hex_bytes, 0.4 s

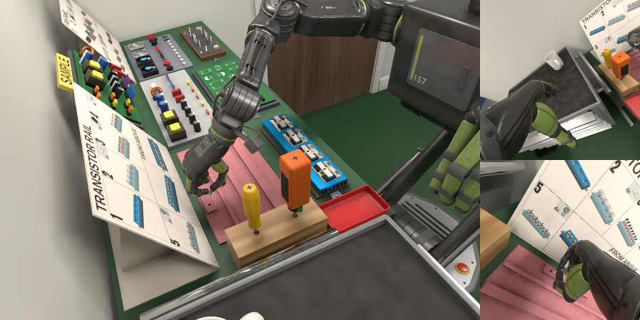R -128 581 531, 0 100 0, -92 0 -40, 0, tips 17 35 106, 19 54 108, 7 44 67, -9 41 59, -21 40 54. L 244 307 293, 0 100 0, 87 0 49, 96, tips 15 12 123, 21 -106 124, 4 -106 125, -13 -107 122, -28 -104 102. Base. Camera 1431, -7 68 73, 100 10 0

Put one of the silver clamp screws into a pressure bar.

8B343F68F7F38047FDFFF8008008008008008008008008008008008008008008008008047FE800800800000800800800800800800800800800800800800800800800800800800
